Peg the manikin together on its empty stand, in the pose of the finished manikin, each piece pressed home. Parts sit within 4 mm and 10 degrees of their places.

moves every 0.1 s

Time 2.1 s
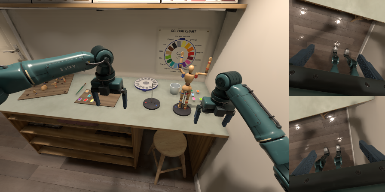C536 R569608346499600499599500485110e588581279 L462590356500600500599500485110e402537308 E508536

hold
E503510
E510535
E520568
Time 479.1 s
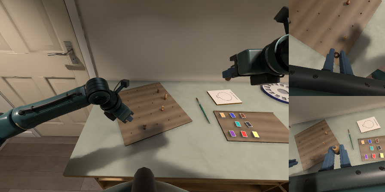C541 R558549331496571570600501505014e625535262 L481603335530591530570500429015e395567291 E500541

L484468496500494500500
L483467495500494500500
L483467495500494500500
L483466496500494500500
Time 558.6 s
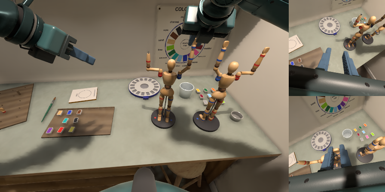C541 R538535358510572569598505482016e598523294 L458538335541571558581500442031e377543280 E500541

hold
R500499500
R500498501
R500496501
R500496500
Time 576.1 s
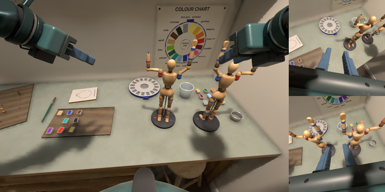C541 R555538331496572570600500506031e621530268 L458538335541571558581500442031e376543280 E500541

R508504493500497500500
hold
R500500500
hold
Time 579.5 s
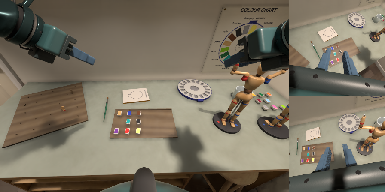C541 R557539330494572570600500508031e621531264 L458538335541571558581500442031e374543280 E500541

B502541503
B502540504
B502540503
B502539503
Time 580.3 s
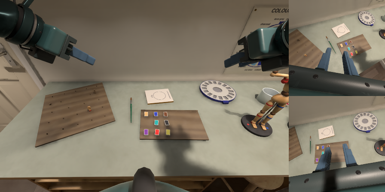C541 R557539330494572570600500508031e623531264 L458538335541571558581500442031e377543280 E500541

B502533503
B502531503
B502529503
B501527502
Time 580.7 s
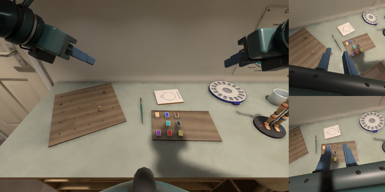C541 R557539330494572570600500508031e624531264 L458538335541571558581500442031e377543280 E500541

B501525502
B501523502
B501521502
B501519502
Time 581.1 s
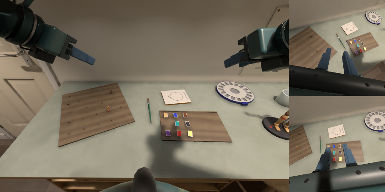C541 R557539330494572570600500508031e623531264 L458538335541571558581500442031e377543280 E500541

B501516501
B501514501
B501511501
B501509501
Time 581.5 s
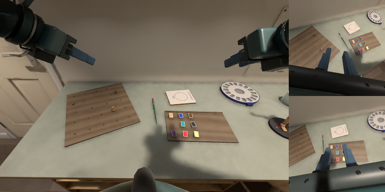C541 R557539330494572570600500508031e623531264 L458538335541571558581500442031e377543280 E500541

B500506501
B500504500
hold
hold
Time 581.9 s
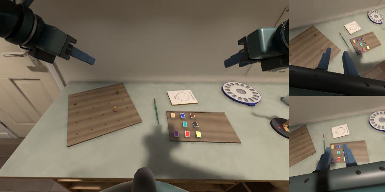C541 R557539330494571570600500508031e623531264 L458538335541571558581500442031e377543280 E500541

hold
hold
hold
L500508503500497500500
L500517507500494500500
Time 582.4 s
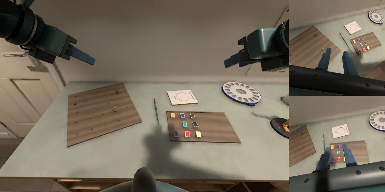C541 R557539330494571570600500508031e623531264 L458539336540571558582500443031e377543280 E500541

L500522509500492500500
L500522509500492500500
L500523509500491500500
L500524510500491500500
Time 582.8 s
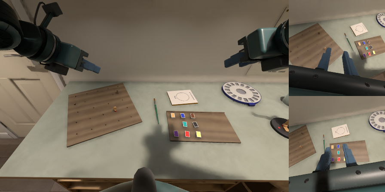C541 R557539330494572570600500508031e623531264 L458548339534571562588500452031e377547281 E500541

L501527511500490500500
L501528511500490500500
L501529510500489500500
L499530511500488500500
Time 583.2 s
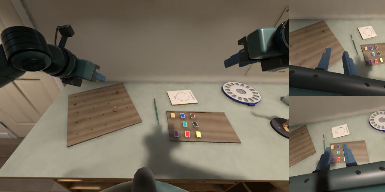C541 R557539330494572570600500508031e623531264 L458559344525571566594500465031e380552283 E500541

L500532512500488500500
L500533514500488500500
L501534514500487500500
L501534514500486500500
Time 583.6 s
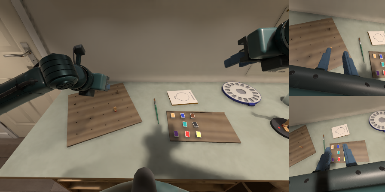C541 R557539330494572570600500508031e623531264 L458574350511571570599500485031e384559285 E500541

L501535513500486500500e516515509
L502535513500486500500
L502536513500486500500
L502535513500487500500
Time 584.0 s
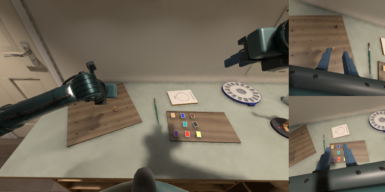C541 R557539330494572570600500508031e623531264 L459589356496571570600500505031e392566289 E500541

L500536514500487500500
L500535514500487500500
L501534514500487500500e520513506
L501531513500488500500
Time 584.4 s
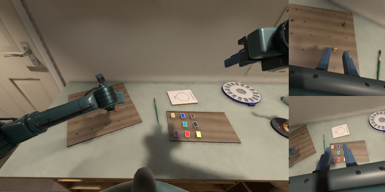C541 R557539330494571570600500508031e623531264 L459604362483571568597500524031e400573291 E500541

L500529512500490500500
L499528511500492500500
L498526510500494500500
L498523510500496500500
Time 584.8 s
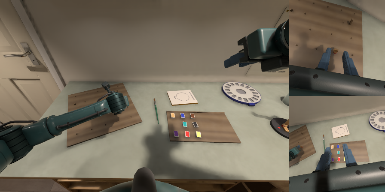C541 R557539330494572570600500508031e623531264 L459616367474571565593500537031e407578292 E500541

L497521510
L496520511
L494519511
L495518509
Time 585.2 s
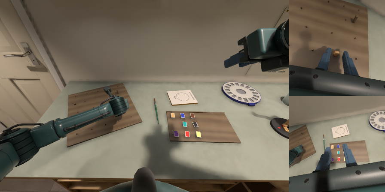C541 R557539330494572570600500508031e623531264 L457625372473571565592500538031e410580292 E500541

L497511505
L499504502
Le499497502
hold
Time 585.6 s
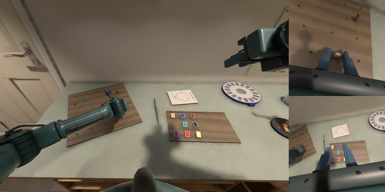C541 R557539330494571570600500508031e623531264 L456628373473571565593500538031e410581292 E500541

hold
hold
L500501500
L500502500
L500502500
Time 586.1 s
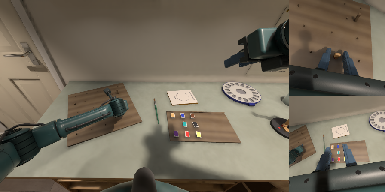C541 R557539330494572570600500508031e623531264 L456628373473571565593500538031e410581292 E500541

hold
hold
L501500500
hold
L501500501
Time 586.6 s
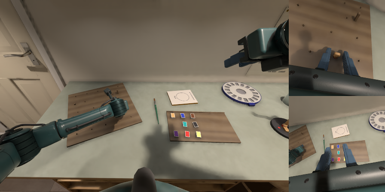C541 R557539330494571570600500508031e623531264 L456628373473571565593500538031e411581292 E500541

L500501501
hold
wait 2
L500500500500500500470
hold
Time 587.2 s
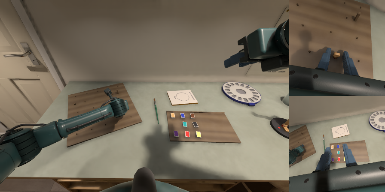C541 R557539330494572570600500508031e623531264 L456628374473571565593500538029e411581292 E500541

hold
hold
hold
hold
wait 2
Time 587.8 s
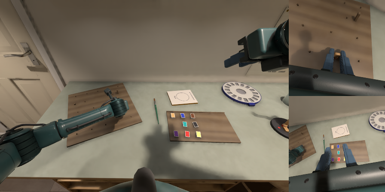C541 R557539330494572570600500508031e623531264 L456628374473571565593500538016e411581292 E500541

L500490499
L499481499
L499475499
L499475500
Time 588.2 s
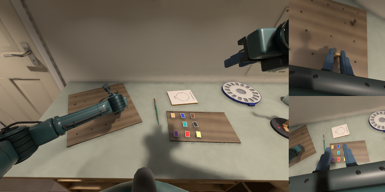C541 R557539330494571570600500508031e623531264 L456621373474571565593500538016e409579293 E500541

L500473500
L500472498500501500500e494488505
L499470494500503500500e489487503
L498470490500505500500e485488499
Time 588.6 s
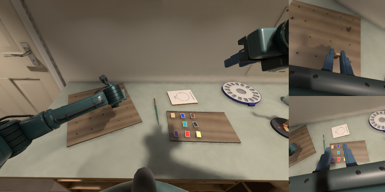C541 R557539330494572570600501508031e623531264 L456608371476571566594500535016e406574294 E500541

L499469487500508500500e483488497
L499468486500509500500e482487496
L498467485500510500500e480486495
L497465484500511500500e480485494
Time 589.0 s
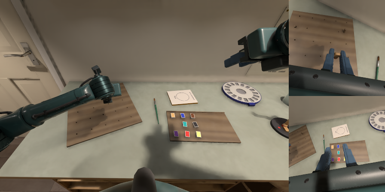C541 R557539330494572570600501508031e623531264 L455596366483571569597500524016e398569292 E500541

L497465482500511500500e480484493
L497464482500511500500
L498465481500511500500
L498465480500511500500
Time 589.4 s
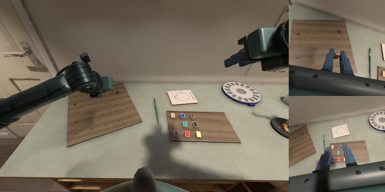C541 R557539330494571570600500508031e623531264 L454580357496571571600500506016e390562289 E500541

L499466480500511500500
L499466481500511500500
L499467482500511500500
L499468483500510500500
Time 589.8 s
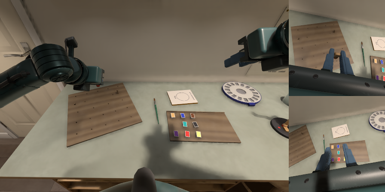C541 R557539330494572570600500508031e623531264 L454565349508570571599500489016e384556286 E500541

L499469484500509500500
L499469484499509500500e491482495
L498471485500508500500
L498474486500508500500
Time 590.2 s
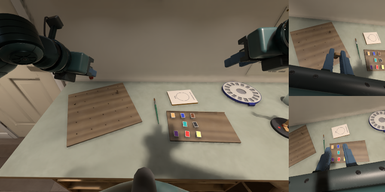C541 R557539330494572570600500508031e623531264 L453553342516570569597500477016e380549283 E500541

L498477488500507500500
L498478489500507500500
L498479490500507500500
L499480490500506500500
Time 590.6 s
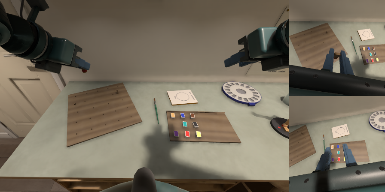C541 R557539330494571570600500508031e623531264 L452543337523570567594500467016e377545281 E500541

L500487494
L500496498500501500500
hold
hold
hold
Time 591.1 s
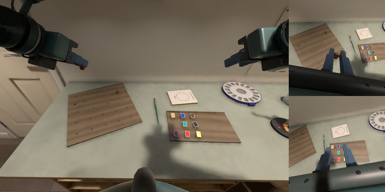C541 R557539330494572570600500508031e623531264 L452541336525570567594500465016e377544281 E500541

B500499500
B500496500
B500493499
B499491499
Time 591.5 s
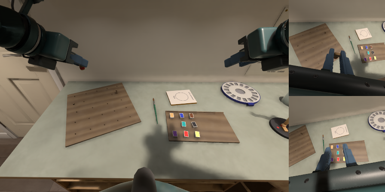C541 R557539330494572570600500508031e623531264 L452541336525570567594500465016e377544281 E500541

B499489499
B499486499
B499483498
B499481498
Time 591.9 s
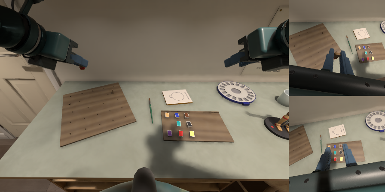C541 R557539330494572570600500508031e624531264 L452541336525570567594500465016e377544281 E500541

B499479498
B498477498
B498475498
B498473498
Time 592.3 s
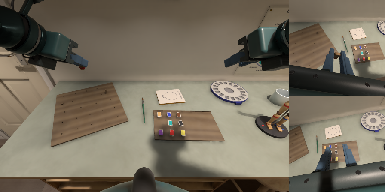C541 R557539330494572570600500508031e623531264 L452541336525570567594500465016e377544281 E500541

B498470497
B498468497
B498467497
B498466497
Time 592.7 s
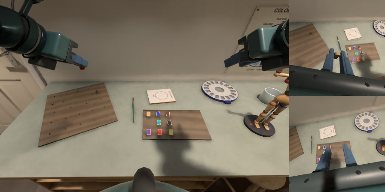C541 R557539330494572570600500508031e621531264 L452541336525570567594500465016e375544281 E500541

B498464496
B498463496
B497462496
B497461497
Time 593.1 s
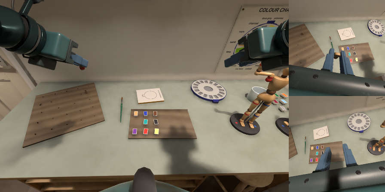C541 R557539330494572570600500508031e621531264 L452541336525570567594500465016e375544281 E500541

B497460497
B498459496
B498459496
B497459496
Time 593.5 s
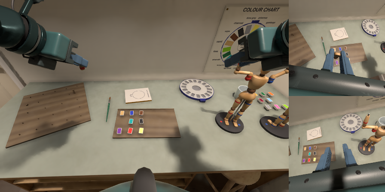C541 R557539330494572570600501508031e621531264 L452541336525570567594500465016e375544281 E500541

B497458496
B497458496
B497459496
B497459496
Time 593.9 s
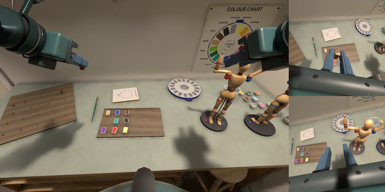C541 R557539330494572570600501508031e621531264 L452541336525570567594500465016e375544281 E500541

B498460496
B498461496
B497462497
B497462497
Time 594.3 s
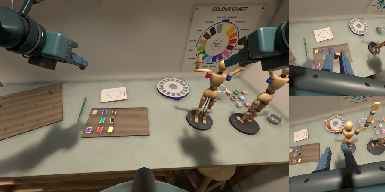C541 R557539330494572570600500508031e621531264 L452541336525570567594500465016e375544281 E500541

B498463497
B498464496
B498466497
B498468497
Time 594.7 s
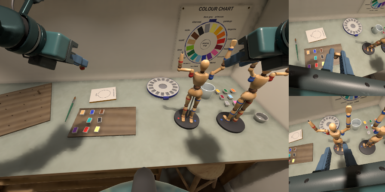C541 R557539330494572570600501508031e622531264 L452541336525570567594500465016e375544281 E500541

B498470497
B498472497
B498474498
B498476498
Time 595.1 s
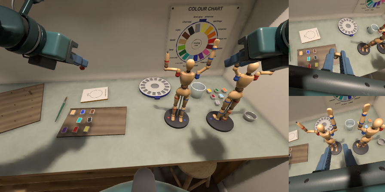C541 R557539330494572570600501508031e622531264 L452541336525570567594500465016e376544281 E500541

B499478498
B499480498
B499482498
B499485498
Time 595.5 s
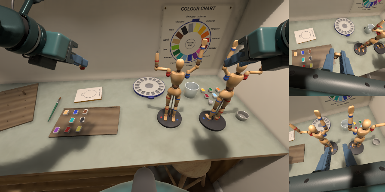C541 R557539330494572570600501508031e623531264 L452541336525570567594500465016e377544281 E500541

B499487499
B499490499
B499492499
B500495500
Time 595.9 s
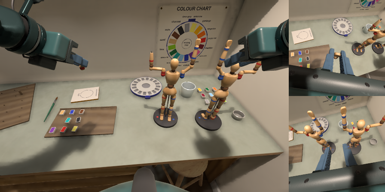C541 R557539330494571570600501508031e623531264 L452541336525570567594500465016e377544281 E500541

hold
hold
hold
hold
hold
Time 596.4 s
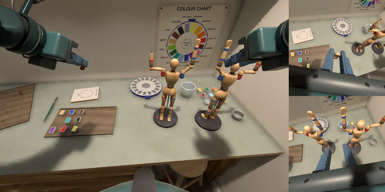C541 R557539330494572570600500508031e623531264 L452541336525570567594500465016e377544281 E500541

hold
hold
L508498505500499500500
L516497509
L521497511500498500500
